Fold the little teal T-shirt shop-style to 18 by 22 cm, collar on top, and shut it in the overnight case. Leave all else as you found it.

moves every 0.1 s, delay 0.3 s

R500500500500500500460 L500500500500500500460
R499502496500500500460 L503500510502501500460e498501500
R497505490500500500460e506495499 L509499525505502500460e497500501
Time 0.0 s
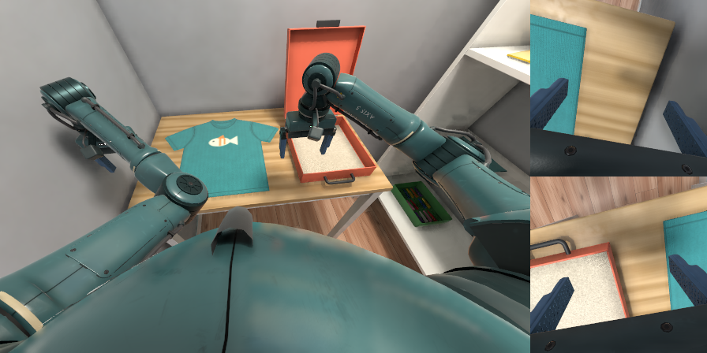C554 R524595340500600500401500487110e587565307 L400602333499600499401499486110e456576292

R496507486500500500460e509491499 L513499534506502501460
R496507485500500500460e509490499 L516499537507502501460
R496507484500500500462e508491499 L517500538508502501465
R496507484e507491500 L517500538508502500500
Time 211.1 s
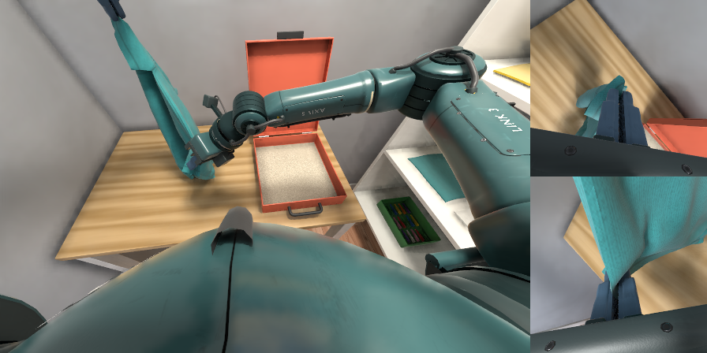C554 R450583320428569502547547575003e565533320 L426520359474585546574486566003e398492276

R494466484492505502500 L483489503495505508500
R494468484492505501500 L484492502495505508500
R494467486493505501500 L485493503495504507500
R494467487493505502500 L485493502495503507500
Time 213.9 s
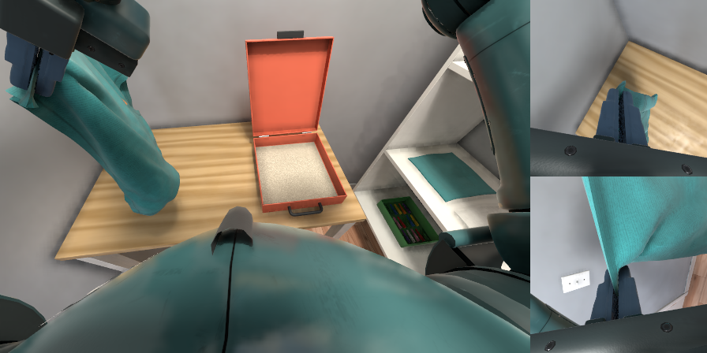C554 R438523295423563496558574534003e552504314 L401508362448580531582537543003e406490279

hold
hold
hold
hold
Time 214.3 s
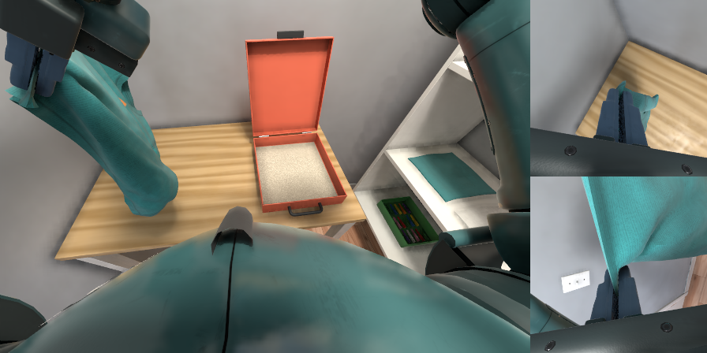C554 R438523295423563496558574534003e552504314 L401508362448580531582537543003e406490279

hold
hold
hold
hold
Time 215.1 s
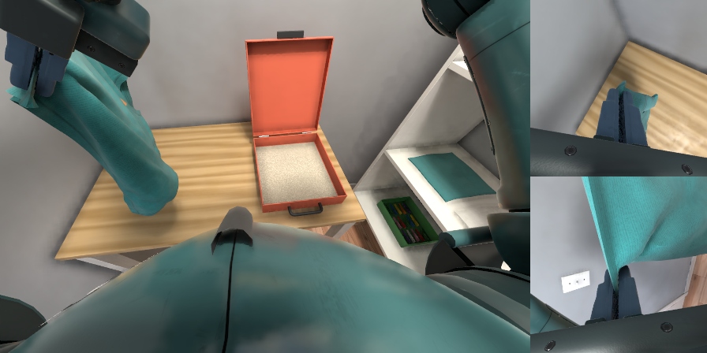C554 R438523295423563496558574534003e552504314 L401508362448580531582537543003e406490279

hold
hold
hold
hold
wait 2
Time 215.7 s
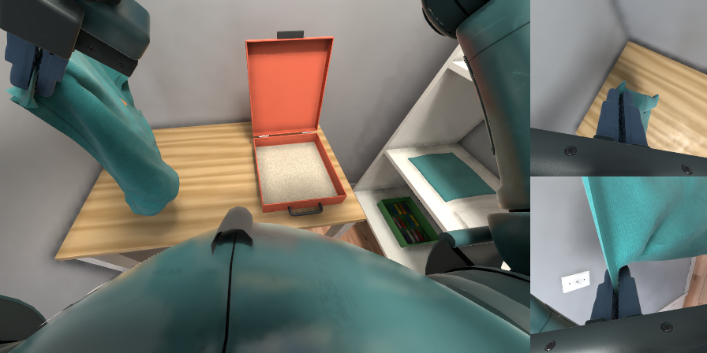C554 R438523295423563496558574534003e552504314 L401508362448580531582537543003e406490279

hold
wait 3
B501502500
B504508500
B508517500
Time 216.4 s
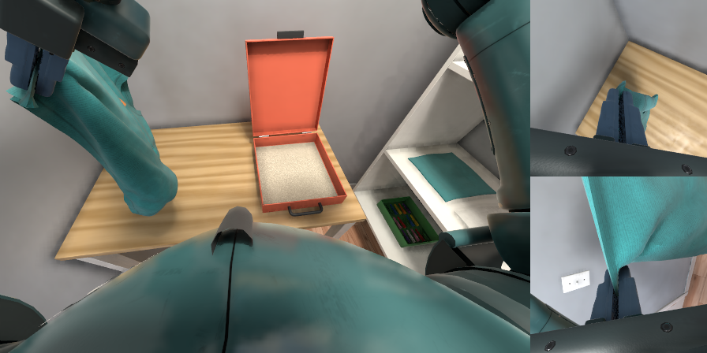C554 R438523295423563496558574534003e552504314 L401508362448580531582537543003e406490279

L498501501 B511524500
B514529500
B515532499
B515533499
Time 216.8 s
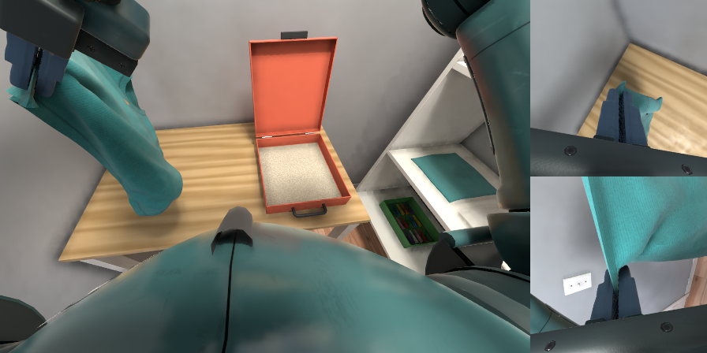C554 R438523295423563496558574534003e554504313 L401508362448580531582537543003e408490279

B514531500
B512526500
B509519500
B506511500
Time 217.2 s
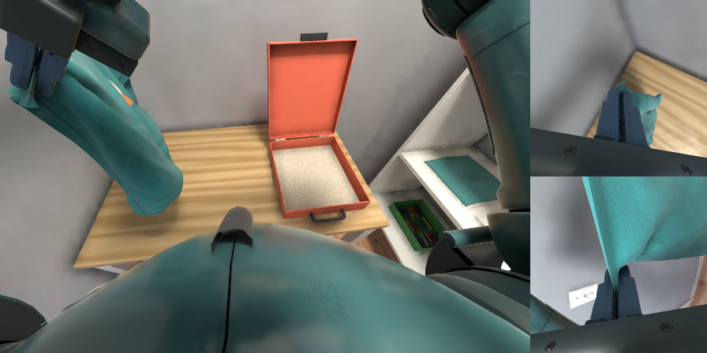C554 R438523295423563496559574534003e552504314 L401508362448580531583537543003e406490279

hold
hold
hold
hold
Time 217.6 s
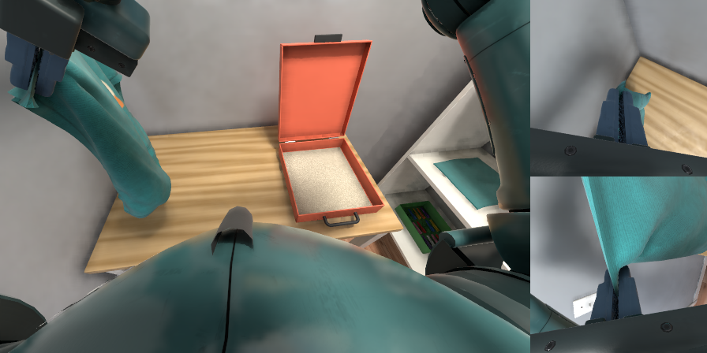C554 R438523295423563496559574534003e552504314 L401508362448580531583537543003e406490279

hold
hold
hold
hold
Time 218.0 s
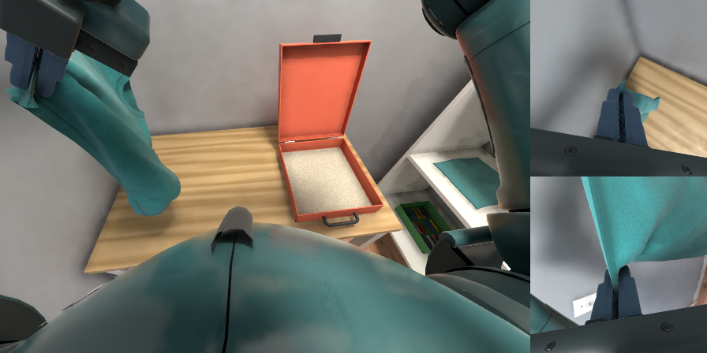C554 R438523295423563496558574534003e552504314 L401508362448580531582537543003e406490279

L500500500
hold
hold
hold
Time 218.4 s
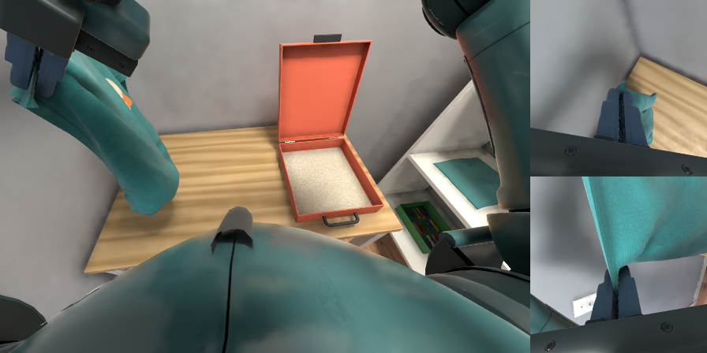C554 R438523295423563496558574534003e552504314 L401508362448580531582537543003e406490279

hold
hold
hold
hold
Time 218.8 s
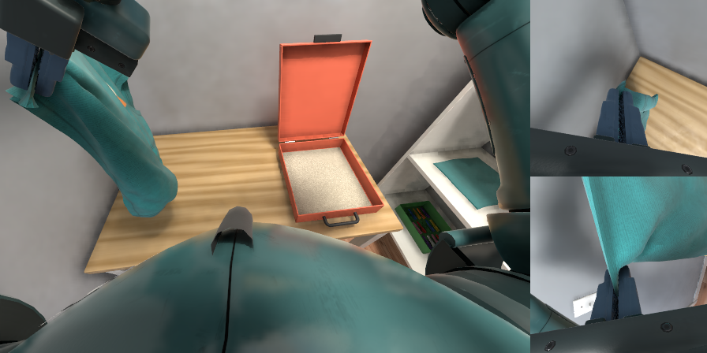C554 R438523295423563496558574534003e552504314 L401508362448580531582537543003e406490279

hold
hold
hold
hold
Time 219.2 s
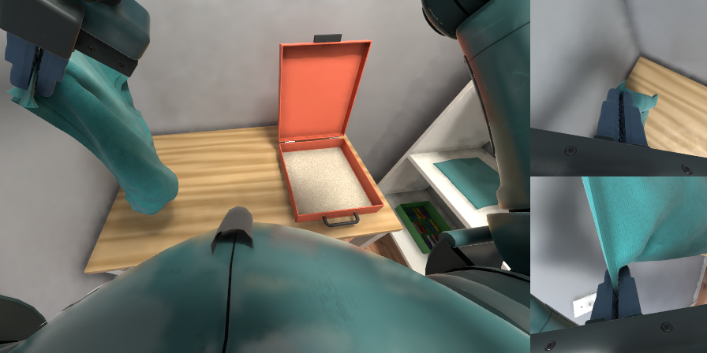C554 R438523295423563496558574534003e552504314 L401508362448580531582537543003e406490279

hold
hold
hold
hold
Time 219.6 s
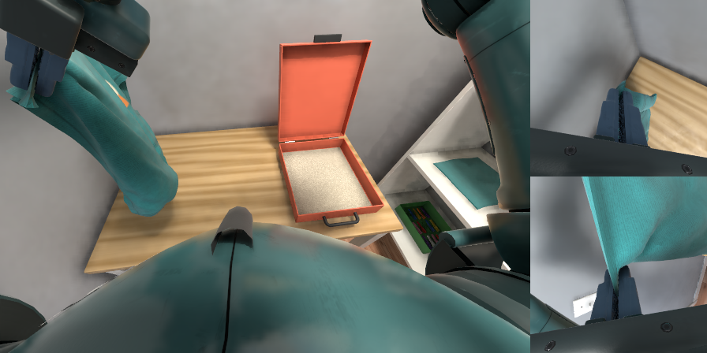C554 R438523295423563496558574534003e552504314 L401508362448580531582537543003e406490279

hold
hold
hold
hold
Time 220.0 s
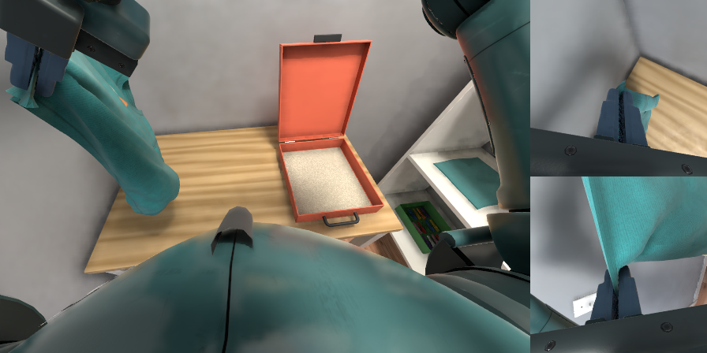C554 R438523295423563496558574534003e552504314 L401508362448580531582537543003e406490279

hold
hold
hold
hold
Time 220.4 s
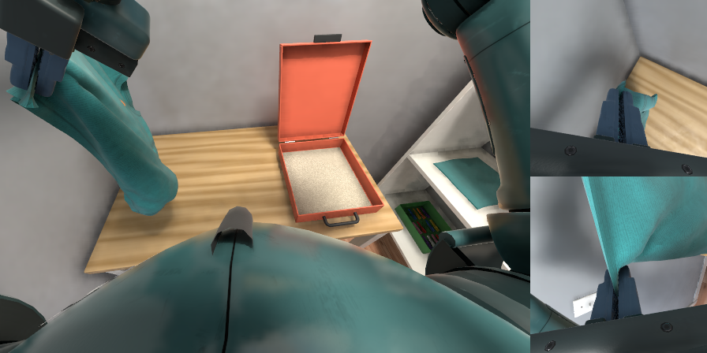C554 R438523295423563496558574534003e552504314 L401508362448580531582537543003e406490279

hold
hold
hold
hold
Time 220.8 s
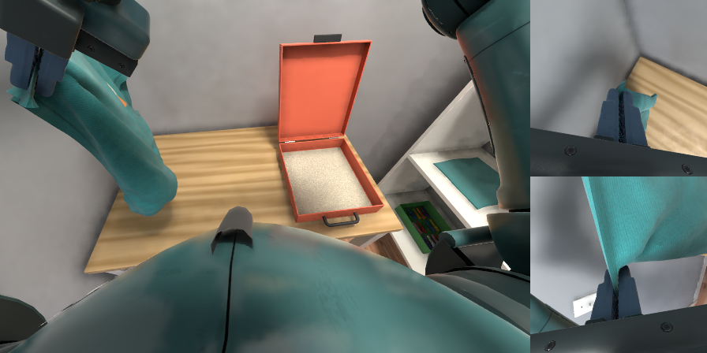C554 R438523295423563496558574534003e552504314 L401508362448580531582537543003e406490279

hold
hold
hold
R498508499499501499500 L503508502499502499500
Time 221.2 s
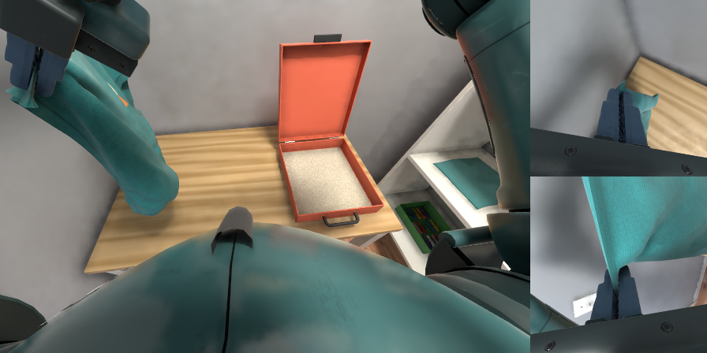C554 R438523295423563496558574534003e552504314 L401508362448580531582537543003e406490279

R497516498498503498500 L507517504499503497500
R496522497498504498500 L510522505498504496500
R498522497498504498500 L513523505498505496500
R500523495497505498500 L519522505498507496500
R501523494496506498500 L524523506498508496500
R501523494495507498500 L528523506498509495500
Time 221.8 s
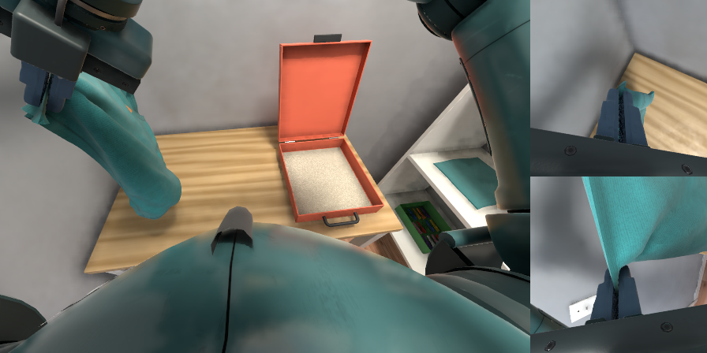C554 R437530294424565498561573529003e550505314 L404515363453583531586534538003e404493281

R501523495495507498500 L531524505499511494500e498507505
R501523496496507498500 L531524505499511494500e497507502
R500524497496507498500 L529524504500510494500e497508503
R500524498497505498500 L522524504500508494500e495510503
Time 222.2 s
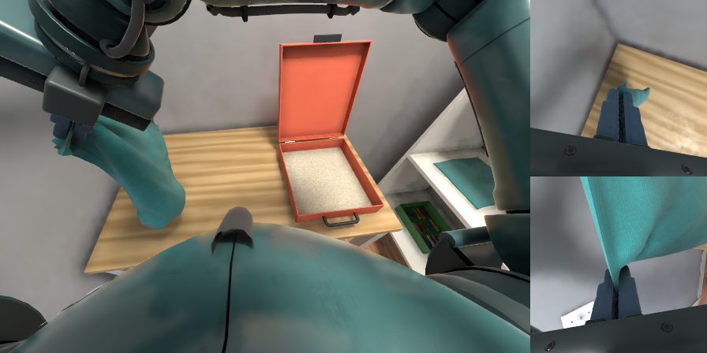C554 R437540292426567500566573519003e549505314 L414524366462586534592529527003e403496283

R501525499498504497500 L515524503500506494500
R505524500500503497500 L511524503501503494500
R510525501502502496500 L512525503501501494500
R518524502502501495500 L518526504501500494500
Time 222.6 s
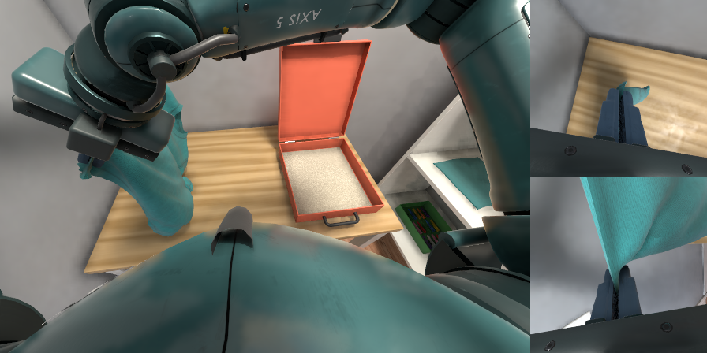C554 R437549291428569503569572510003e547506315 L425534367474589538596522515003e402500284

R526524502502500493500e513500501 L526526505501500494500
R534525503502501492500e518498500 L534526505501500494500
R538525504502501491500e521498500 L538525505501500494500
R543526505502501490500e523500499 L543525505501500493500
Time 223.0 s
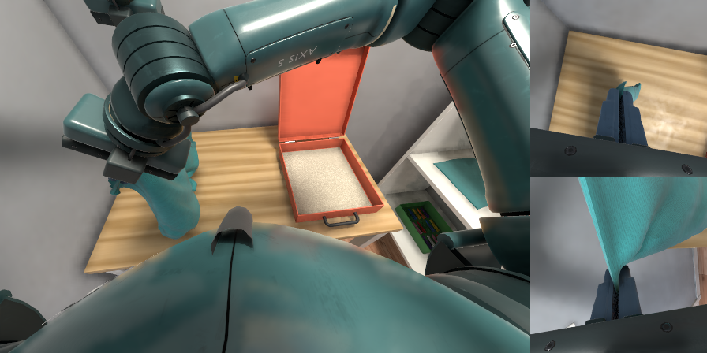C554 R443560291433574506574567510003e550508315 L432545369482590539598513514003e401505287

R542525505502500490500e524501499 L542524506501501494500
R528516503 L527516504500501496500
R511506501500500497500 L510505502
L500500500
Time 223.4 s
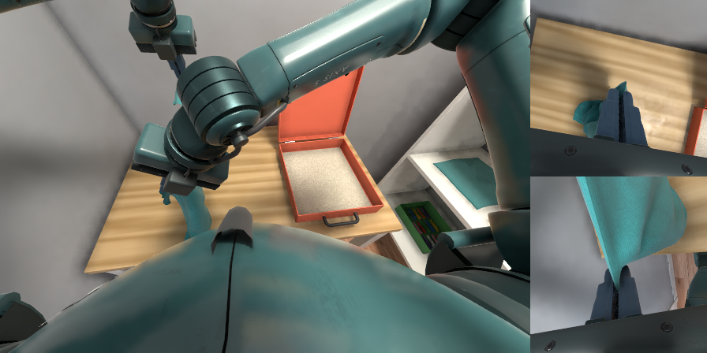C554 R459570293443581509582557511003e559508315 L448556371490591540599504514003e407510292

hold
hold
R500500500
hold
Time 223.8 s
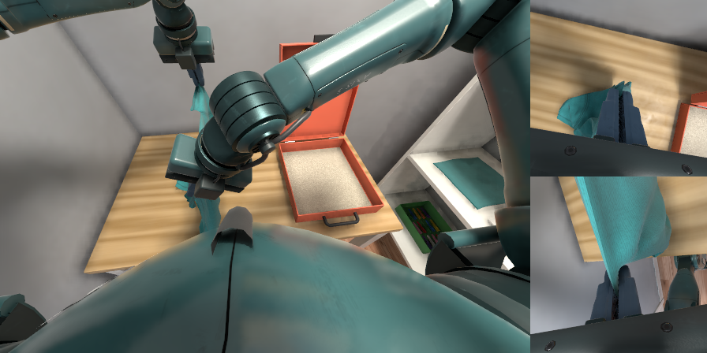C554 R464573294446584509584553511003e561508315 L453558372493591540599502513003e409510293

hold
hold
hold
hold
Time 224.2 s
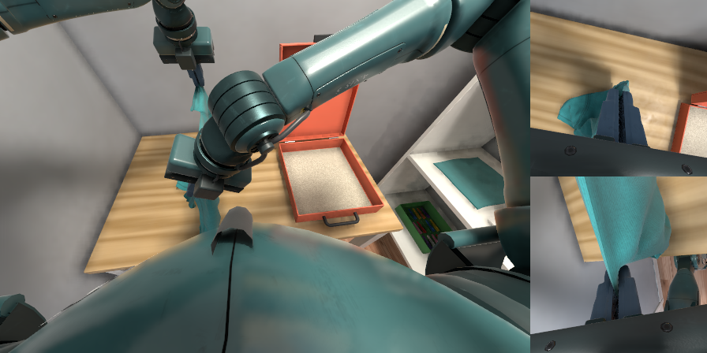C554 R464573294446584509584553511003e561508315 L452558372493591540599502513003e408510293

hold
hold
hold
hold
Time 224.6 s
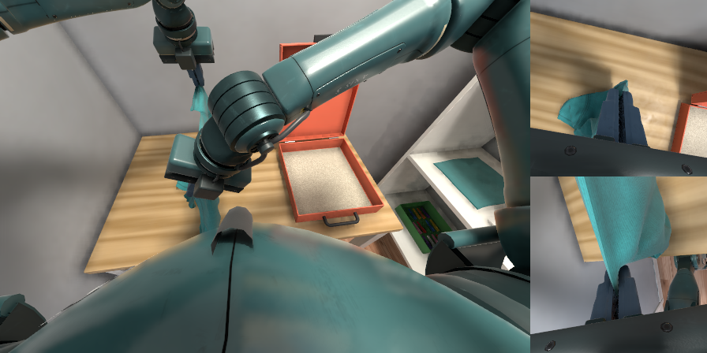C554 R464573294446584509584553511003e561508315 L452558372493591540599502513003e408510293

hold
hold
hold
hold
hold
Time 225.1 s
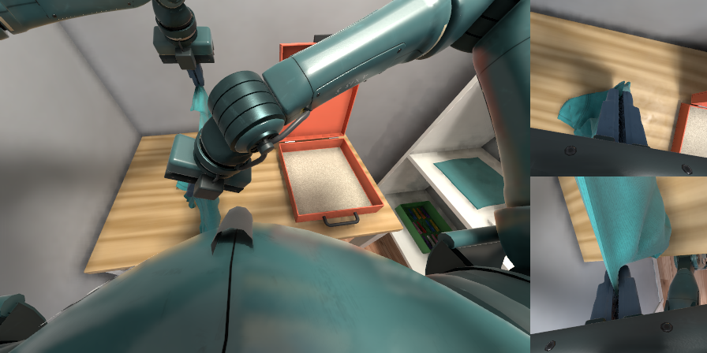C554 R464573294446584509584553511003e561508315 L452558372493591540599502513003e408510293

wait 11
R491486502501500502500 L491486503502499503500
R481472505502500505500 L481473505503497506500e501485494
R476466507502500506500 L475467507504497507500e501483493
R476467508502500506500 L475469508504498507500e501486494
R478469509502500505500 L475471509504498507500e501488495
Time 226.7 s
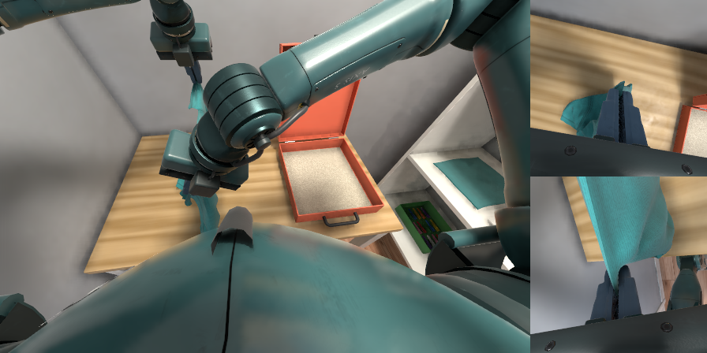C554 R460568294443582510582556512003e560506315 L449553373488590542599506515003e408508292

R479471510503500505500 L475472508504497507500
R481474511503500505500 L475473508504497507500
R483475512503500505500 L475475509504498506500
R485475513504501505500 L473476510504498506500
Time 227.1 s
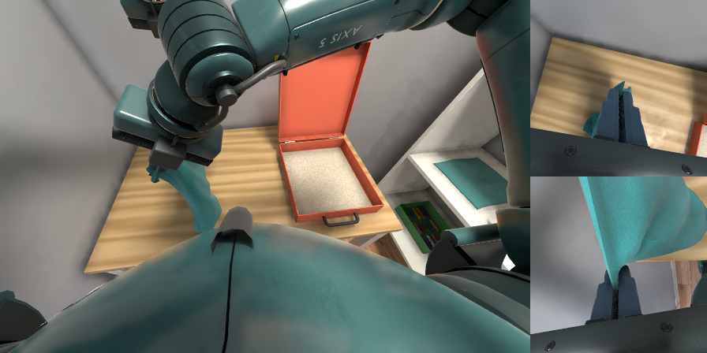C554 R450554299437576513577562514003e556503313 L437539376477585546597515520003e409503290

R486476513505501505500 L471478510504498506500
R486478513505501504500 L470479510505498506500
R487478514505501504500 L470479511505498505500
R488479516506501504500e496493496 L469479511504497505500
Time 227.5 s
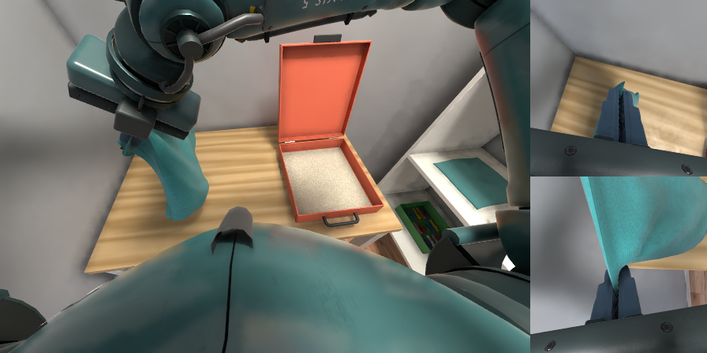C554 R444545303433572517574565516003e554501312 L427531380469581550595522523003e409500288

R489479517506501504500e497493496 L469480511504497506500
R490481518506502504500e496494496 L468482511505498506500
R490482518507502505500 L466483511505498505500
R492484520508502504500 L464485511504498505500
